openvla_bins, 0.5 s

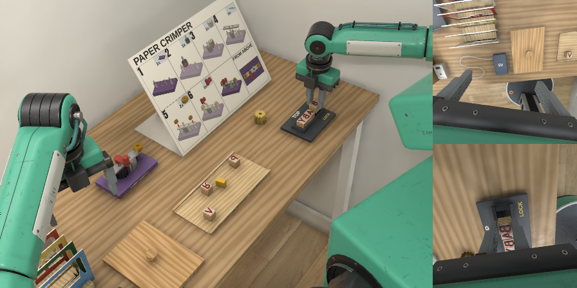R 280 -118 1472, 7 72 69, 78 40 -48, 23. L -242 106 944, 6 72 69, 82 -43 37, 110. Camera 1013, -6 -72 -70

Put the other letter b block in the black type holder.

126 135 132 128 128 128 45 128 128 128 128 128 128 255
